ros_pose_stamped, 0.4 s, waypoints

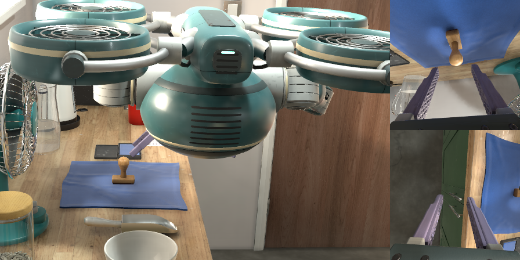R 349 -102 102, -23 29 -93, 4 96 29, 43. L 340 146 109, 9 68 -72, -99 13 0, 59. Camera -1272 170 697, 94 -11 -31, -10 -99 5
right_pose: {position: {x: 0.3490, y: -0.1022, z: 0.1017}, orientation: {x: -0.001, y: -0.982, z: -0.146, w: 0.117}}
right_gripper: {position: 0.0430}
left_pose: {position: {x: 0.3395, y: 0.1461, z: 0.1095}, orientation: {x: -0.613, y: 0.697, z: 0.245, w: 0.280}}
left_gripper: {position: 0.0594}

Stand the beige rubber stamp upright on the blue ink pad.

right_pose: {position: {x: 0.3488, y: -0.1021, z: 0.1010}, orientation: {x: -0.001, y: -0.982, z: -0.146, w: 0.117}}
left_pose: {position: {x: 0.3433, y: 0.1917, z: 0.0554}, orientation: {x: -0.613, y: 0.697, z: 0.245, w: 0.280}}
